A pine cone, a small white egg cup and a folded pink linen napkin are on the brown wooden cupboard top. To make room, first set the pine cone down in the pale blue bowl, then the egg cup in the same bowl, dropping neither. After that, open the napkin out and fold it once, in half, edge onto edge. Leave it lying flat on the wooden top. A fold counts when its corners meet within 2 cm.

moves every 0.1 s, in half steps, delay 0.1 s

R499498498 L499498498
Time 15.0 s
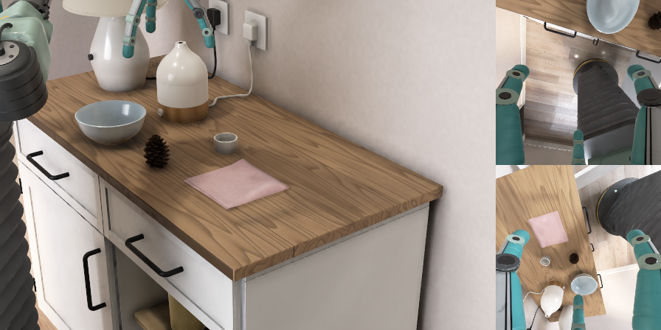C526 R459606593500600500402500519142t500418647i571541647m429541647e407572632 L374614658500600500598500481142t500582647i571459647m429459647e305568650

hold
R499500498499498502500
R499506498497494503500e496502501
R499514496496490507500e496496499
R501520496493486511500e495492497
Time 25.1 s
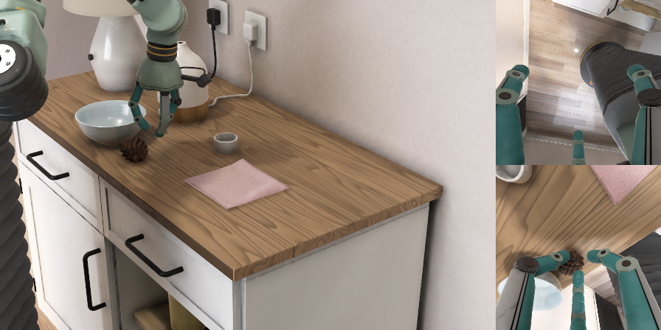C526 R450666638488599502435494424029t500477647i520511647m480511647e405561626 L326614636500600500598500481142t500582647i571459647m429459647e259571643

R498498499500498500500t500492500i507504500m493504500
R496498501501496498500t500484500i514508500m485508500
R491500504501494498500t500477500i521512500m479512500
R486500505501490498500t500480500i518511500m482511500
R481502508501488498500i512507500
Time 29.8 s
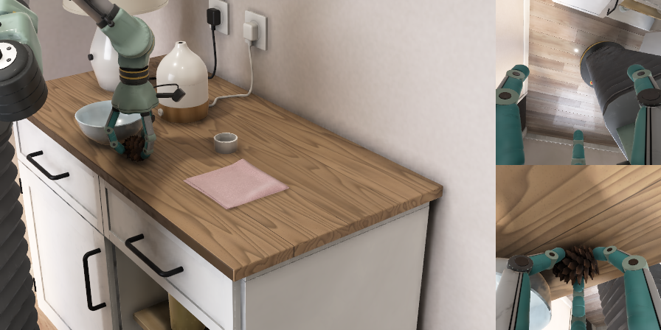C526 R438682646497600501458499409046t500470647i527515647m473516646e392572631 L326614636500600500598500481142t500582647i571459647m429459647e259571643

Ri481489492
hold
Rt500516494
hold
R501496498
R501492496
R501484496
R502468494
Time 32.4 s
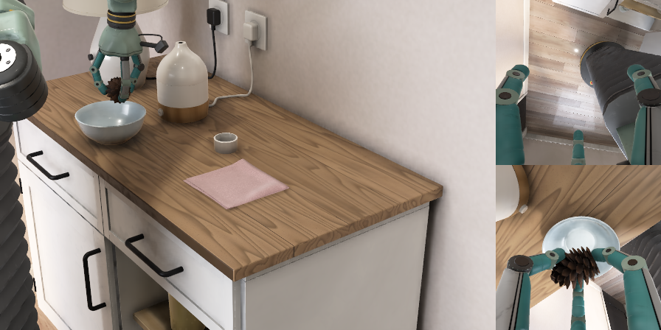C526 R427661674490599502435495424044t500470646i525515646m473515646e390567628 L326614636500600500598500481142t500582647i571459647m429459647e259571643

R502550494499504498500
R502566494499506498500
R502572494
R501564496
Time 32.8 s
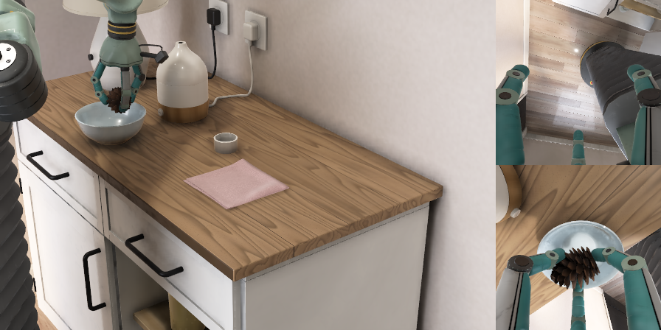C526 R427670673491600501433495426044t500470646i525515646m473515646e390574631 L326614636500600500598500482142t500582647i571459647m429459647e259571643

R501548498
R501534498
R501520498
R501512496t500512496i488493495m514489494
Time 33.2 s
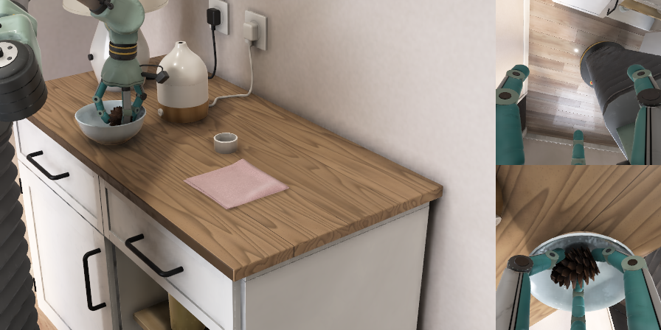C526 R427679673491600501432495426044t500471646i525515646m473515646e390579633 L326614636500600500598500482142t500582647i571459647m429459647e259571643

Rt500504499i496497499m505496499
Rt500499500i501500500m499500500
Rt500498500i502501500m498501500
Rt500497500i503502500m498501500
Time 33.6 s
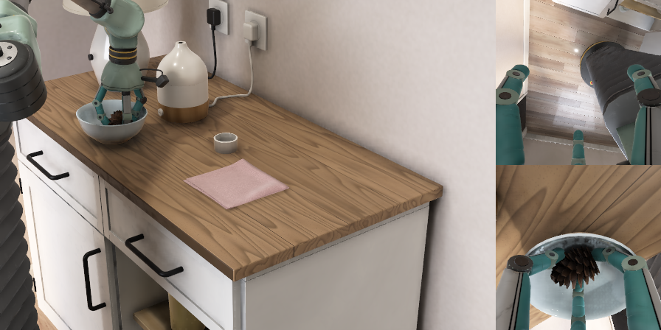C526 R427680673491600501432495426047t500469647i526515646m471516647e390579633 L326614636500600500598500481142t500582647i571459647m429459647e259571643

Rt500496500i504502500m497502500
hold
Rt500496500i503502500
Ri503502500m500500499
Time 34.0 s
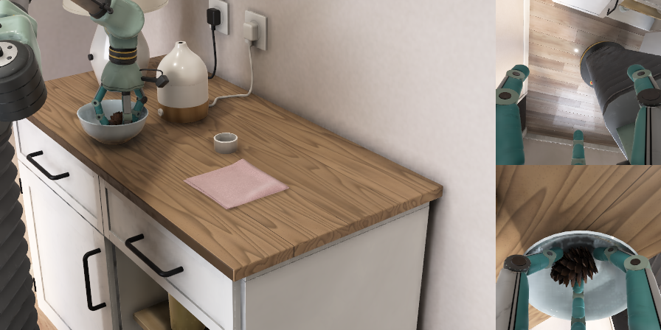C526 R427680673491600501432495426053t500466647i529517646m469518647e390579633 L326614636500600500598500482142t500582647i571459647m429459647e259571643

hold
hold
hold
R503492497
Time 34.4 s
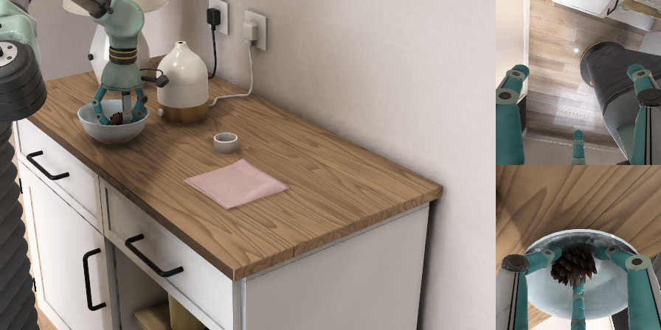C526 R427680673491600502432495426054t500464647i529517646m469518646e390579633 L326614636500600500598500482142t500582647i571459647m429459647e259571643

R503484497t500499499i503502500
R505466497
R507450496500500500500i501500500
R516432494t500500501i499499500
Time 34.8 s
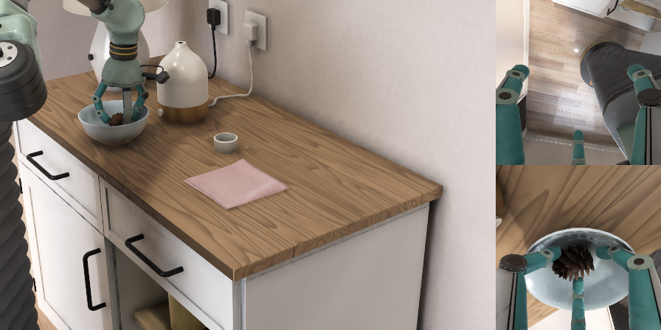C526 R428675673491600501432495426057t500464646i532519646m469518646e390577632 L326614636500600500598500481142t500582647i571459647m429459647e259571643

R530426489501500498500t500495501i504502501m495503501e518458486
R556436482t500492501i507504501m492505501
R579454475499498496500
R603476469499498496500
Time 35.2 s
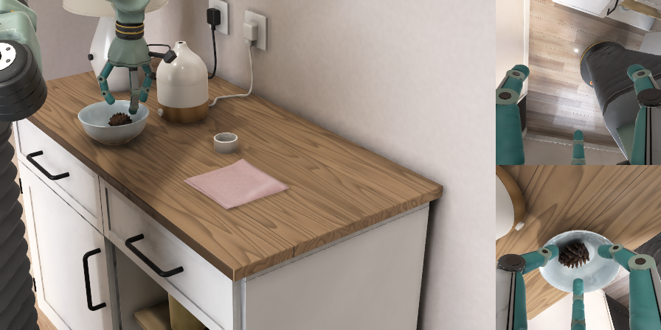C526 R436664670493600502432496426070t500457647i537521647m463521647e395569630 L326614636500600500598500481142t500582647i571459647m429459647e259571643

R616492466500498494500t500498500
R626502462500498494500e578522510
R626506461498498493500e571534512
R624506460498498493500e569544514
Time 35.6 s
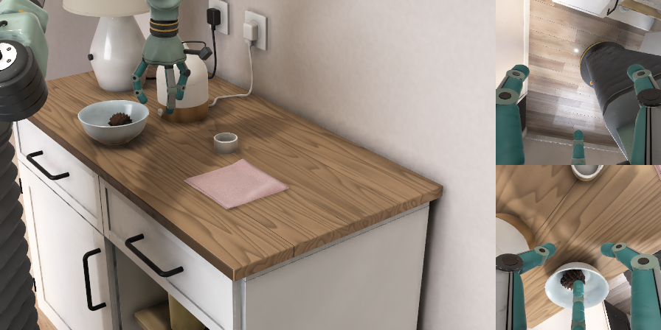C526 R455664665496600501433498426073t500455647i538522647m461522647e405569630 L326614636500600500598500482142t500582647i571459647m429459647e259571643

R619508463500498494500e567550513
R608518466500496494500e568550509
R592530470e567550505
R570538477
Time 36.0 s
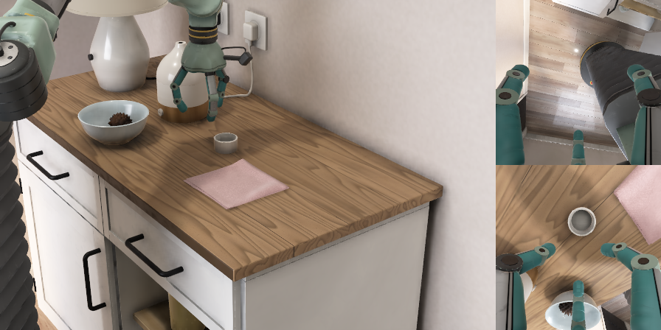C526 R476666659499600500435499424073t500455647i538522647m461522647e417576632 L326614636500600500598500481142t500582647i571459647m429459647e259571643

R550542482
R532534490
R519524492
R507510496
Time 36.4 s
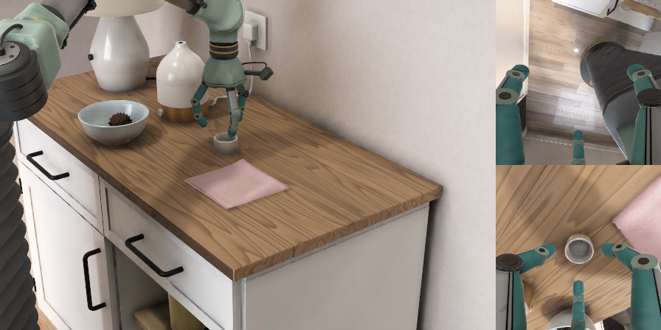C526 R485674657499600500435499424073t500455647i538522647m461522647e427584632 L326614636500600500598500482142t500582647i571459647m429459647e259571643

R501504496
hold
hold
hold
hold
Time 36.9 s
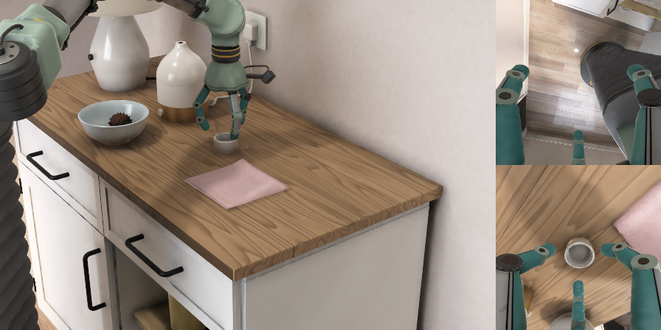C526 R486675656500600500435500424073t500455647i538522647m461522647e427584632 L326614636500600500598500481142t500582647i571459647m429459647e259571643

hold
R498496499
hold
hold
R499496498
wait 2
R499504498
R499514496
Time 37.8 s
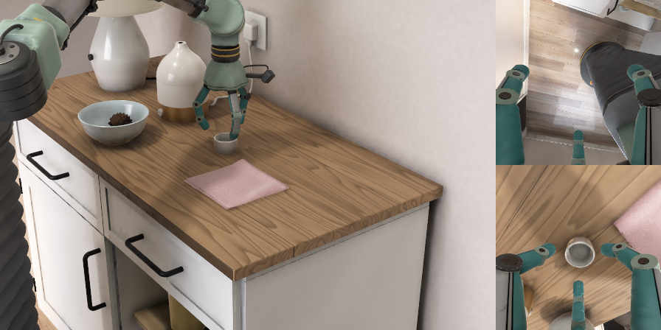C526 R485675657500600500435500424073t500455647i538522647m461522647e427584632 L326614636500600500598500481142t500582647i571459647m429459647e259571643

R501528496
R503534497
R502532499
R501524496
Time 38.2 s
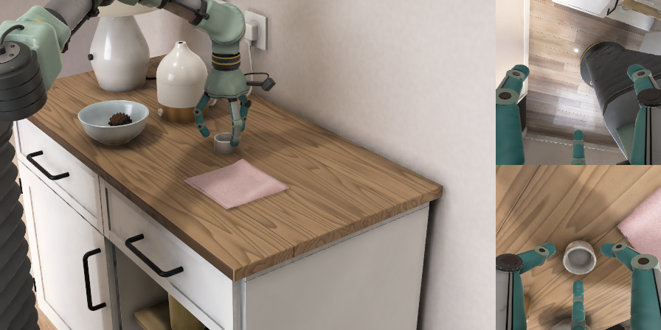C526 R486680656499600500435499424073t500455647i538522647m461522647e428587633 L326614636500600500598500481142t500582647i571459647m429459647e259571643

R499512498
R499504498
hold
Rt500504500i496498500m504498500
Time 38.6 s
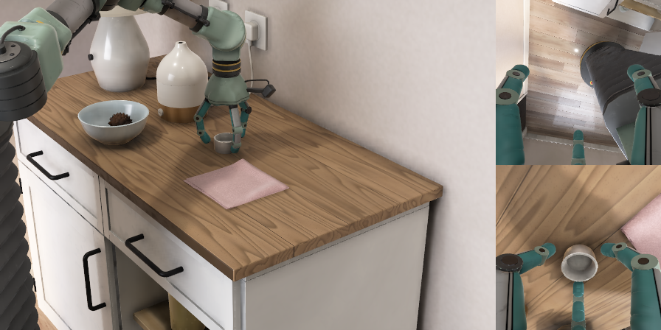C526 R486682656500600500435500424073t500455647i538522647m461522647e428590633 L326614636500600500598500482142t500582647i571459647m429459647e259571643

Rt500512500i489494500m510494500
Rt500512500m510494500
Rt500512500i489494500m511494500
Rt500513500i489493500m511494500
Rt500501499i498499499m502499499
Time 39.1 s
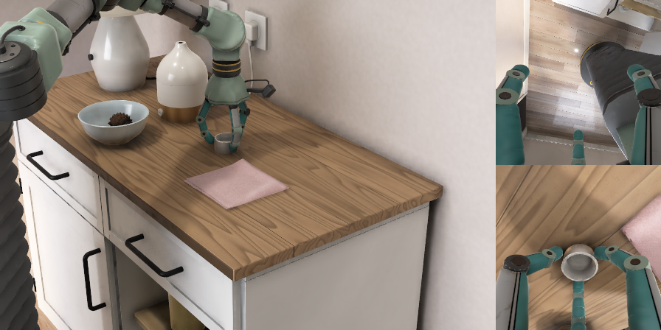C526 R486683656500600500435500424048t500469647i528516647m471517647e428590633 L326614636500600500598500482142t500582647i571459647m429459647e259571643

Rt500503498i494496497m506497497
Rt500507496i489493494m511493494
R499496498t500510496i486492494m513492494
R499488498i487494495m512493496
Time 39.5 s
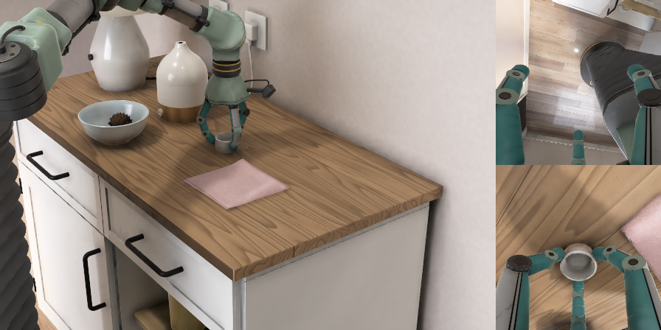C526 R486683656500600500435500424045t500470646i527515646m473515646e428590633 L326614636500600500598500481142t500582647i571459647m429459647e259571643

R499478498m512494496
R499466498
R499458498
R499458498
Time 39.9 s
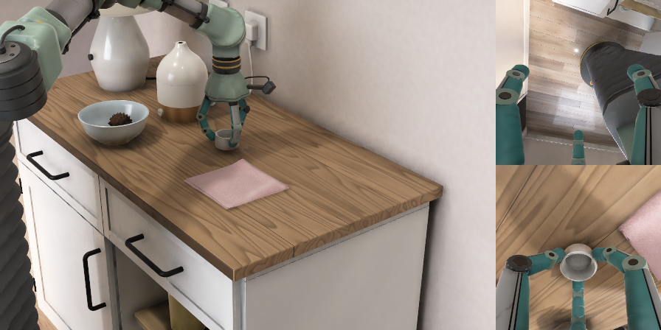C526 R486680656500600500435500424045t500470646i526515646m472515646e428588633 L326614636500600500598500482142t500582647i571459647m429459647e259571643

R499466498
R499480498
hold
hold
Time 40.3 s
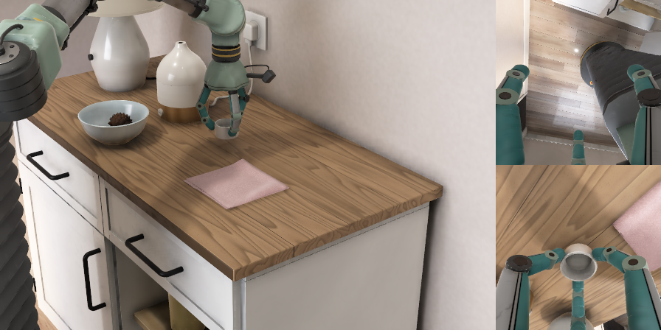C526 R486674656500600500435500424045t500470646i526515646m473515646e427584632 L326614636500600500598500481142t500582647i571459647m429459647e259571643

hold
R494486498
R487474501
R474454506
R459444508499498502500
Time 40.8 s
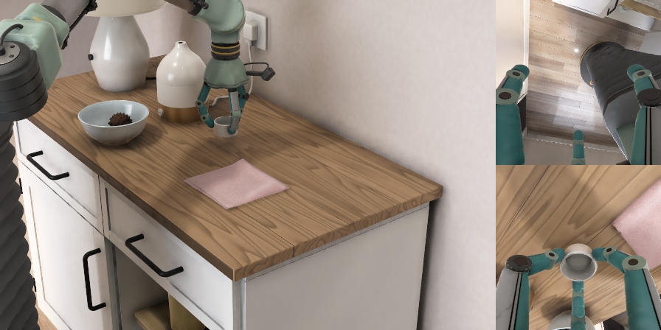C526 R485672657500600500435500424045t500470646i526515646m473515646e425582632 L326614636500600500598500482142t500582647i571459647m429459647e259571643

R434438514498494506500
R415446517497488510500
R395462522498484514500e447468498
R384478524498482516500e447474498
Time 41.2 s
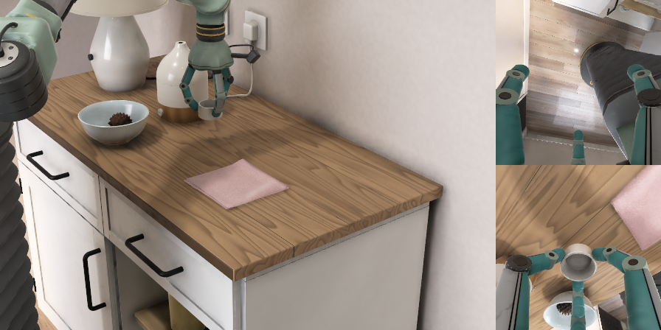C526 R473662659496600499438497421045t500470646i526515646m473515646e415574631 L326614636500600500598500481142t500582647i571459647m429459647e259571643

R377490526499480520500
R377494528499478520500
R377494528499478520500
R375494527499478520500
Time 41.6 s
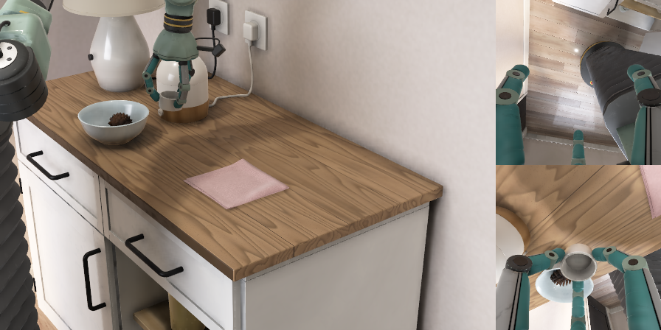C526 R451660665485599497449490414045t500470646i526515646m473515646e405571631 L326614636500600500598500481142t500582647i571459647m429459647e259571643

R375494527501480521500
R377494526503480521500
R388494525503482519500
R404496520502484517500
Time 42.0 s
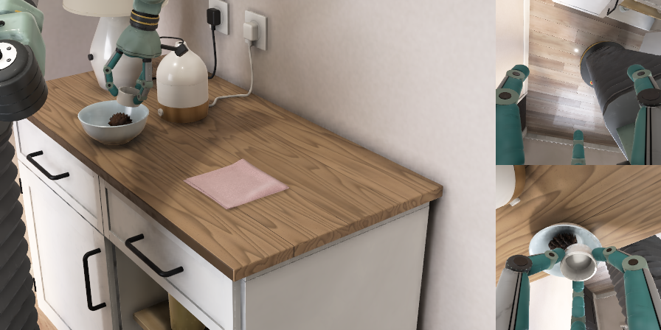C526 R428660670474596495462485409045t500470646i526515646m473515646e396570630 L326614636500600500598500481142t500582647i571459647m429459647e259571643

R428496514501488513500
R452496508502492509500
R477496502
R492498500501498504500
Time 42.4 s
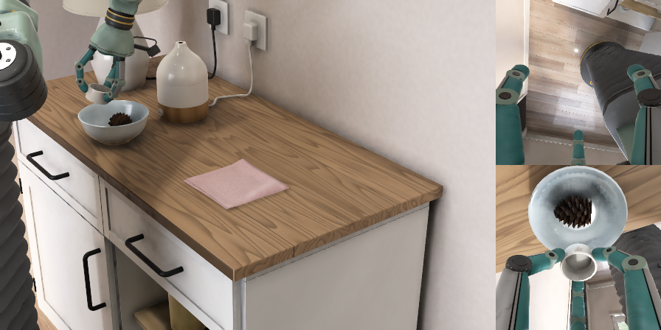C526 R416659673467594493470483406045t500470646i526515646m473515646e393570630 L326614636500600500598500481142t500582647i571459647m429459647e259571643

hold
hold
hold
hold
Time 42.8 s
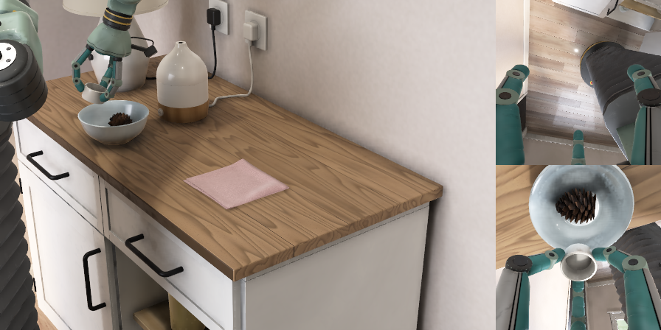C526 R415659673466594493471483406045t500470646i526515646m473515646e393570630 L326614636500600500598500481142t500582647i571459647m429459647e259571643

hold
R503498497
hold
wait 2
R501510496
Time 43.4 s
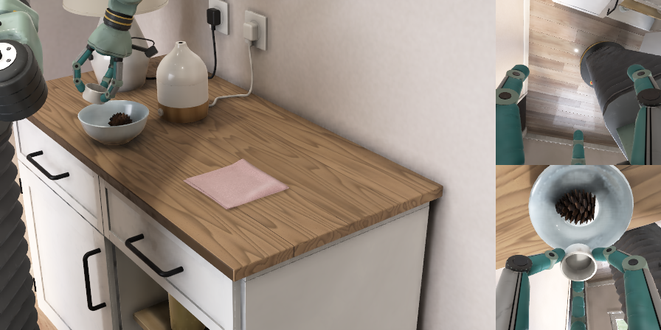C526 R415660673466594493471483406045t500470646i526515646m473515646e393570630 L326614636500600500598500482142t500582647i571459647m429459647e259571643

R501526496e508518508
R501550496e511534515
R503566497e514544518
R505572497e513552520
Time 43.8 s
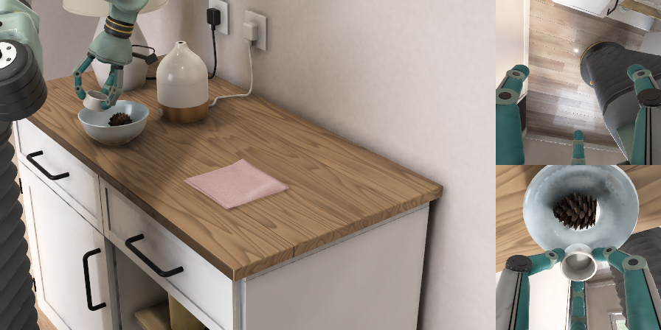C526 R415667673466594493471483406045t500470646i526515646m473515646e395575632 L326614636500600500598500481142t500582647i571459647m429459647e259571643

R509564498
R509546498
R509530498e505536512
R506516500e497532510
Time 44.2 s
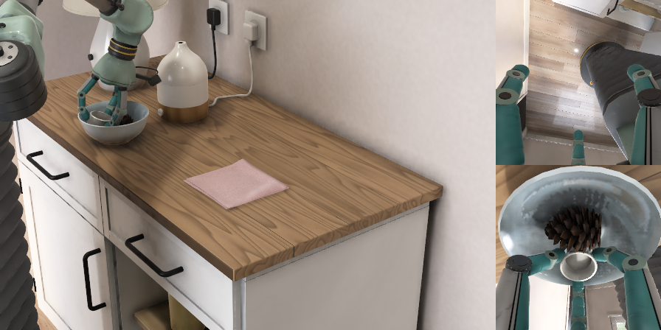C526 R417677673466594493471482406045t500470646i526515646m473515646e396580634 L326614636500600500598500482142t500582647i571459647m429459647e259571643

R504510499501500498500t500506498i490495497m510496497
Rt500502499i497498499m503499499
Rt500499500i501500500m499500500
Rt500498500i502501500m498501500
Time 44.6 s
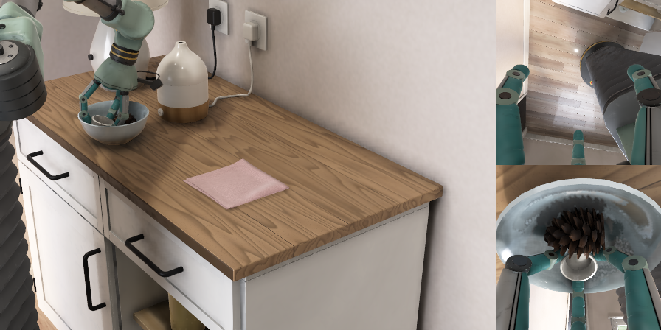C526 R417679673467594493471483406047t500469646i527516646m472516646e395584635 L326614636500600500598500481142t500582647i571459647m429459647e259571643

Rt500497500i502501500m498501500
Rt500498500
hold
Rt500499500i502501500
hold
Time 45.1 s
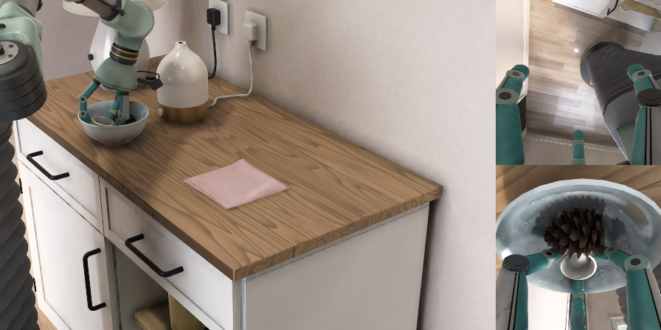C526 R417679673467594493471483406053t500466646i530517646m470517646e395584635 L326614636500600500598500481142t500582647i571459647m429459647e259571643

Rt500499500
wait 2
R503490497
R503478497t500499501
R507452498
R509430498500502500500t500503500i497498500m503499500
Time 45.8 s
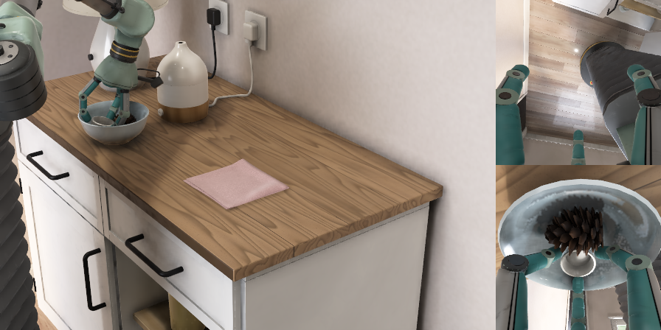C526 R418677673467594493471483406054t500465646i531517646m470517646e395583635 L326614636500600500598500481142t500582647i571459647m429459647e259571643

R516416494498506499500t500512500i490494500m510495500
R524420486497512497500t500512500i490494500
R534442472493522494500t500512500i490494500m510494500
R544468460490532491500t500512500i489494500m510494500
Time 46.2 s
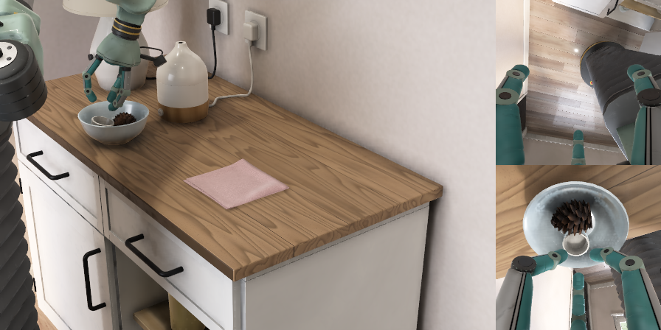C526 R422662671468595494464482408032t500477647i521512647m479512646e395573632 L326614636500600500598500481142t500582647i571459647m429459647e259571643

R548488451488538489500t500510500i490495500m510494500
R552498450489542487500t500505500i495497500m504498500
R553500448491542487500t500503500i496498500m504497500
R553500448491542487500t500503499i496498498m503498498
